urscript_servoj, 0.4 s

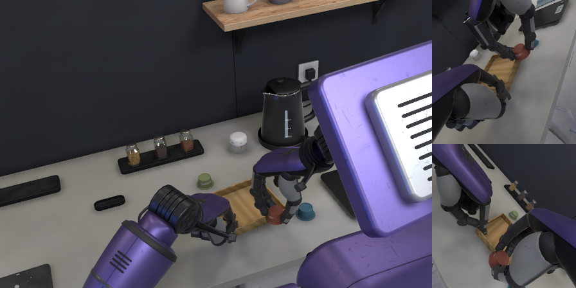R joints 95 20 -86 120 55 -83 76, 625 67 83, 2 2 -100, 90 43 3, 34, tips 26 51 218, 42 110 220, 11 111 219, -18 75 98, -39 73 89. L joints 42 50 -32 135 57 -84 24, 607 257 19, 3 -2 -100, -80 60 -4, 0, tips 57 -137 165, 50 -186 217, 9 -70 112, -18 -66 102, -39 -66 96. Torso joints 406. Camera -354 505 1069, 79 -23 -57, -32 -94 -7
servoj([1.6590, 0.3415, -1.4971, 2.0864, 0.9625, -1.4469, 1.3237]) # right
rq_move(204) # right
set_thumb([0.026, 0.051, 0.218]) # right
set_index([0.042, 0.110, 0.220]) # right
set_middle([0.011, 0.111, 0.219]) # right
set_ring([-0.018, 0.075, 0.098]) # right
set_little([-0.039, 0.073, 0.089]) # right
servoj([0.7368, 0.8707, -0.5647, 2.3531, 0.9995, -1.4695, 0.4154]) # left
rq_move(255) # left
set_thumb([0.057, -0.137, 0.165]) # left
set_index([0.050, -0.186, 0.217]) # left
set_middle([0.009, -0.070, 0.112]) # left
set_ring([-0.018, -0.066, 0.102]) # left
set_little([-0.039, -0.066, 0.096]) # left
set_torso([0.406])

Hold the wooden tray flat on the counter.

servoj([1.6514, 0.3482, -1.4925, 2.0324, 0.9672, -1.4107, 1.2626]) # right
rq_move(227) # right
set_thumb([0.027, 0.064, 0.215]) # right
set_index([0.040, 0.102, 0.218]) # right
set_middle([0.011, 0.106, 0.218]) # right
set_little([-0.038, 0.073, 0.089]) # right
servoj([0.7056, 0.8753, -0.5754, 2.3489, 0.9700, -1.4405, 0.4062]) # left
set_index([0.050, -0.194, 0.212]) # left
set_middle([0.009, -0.070, 0.111]) # left
set_little([-0.038, -0.066, 0.096]) # left
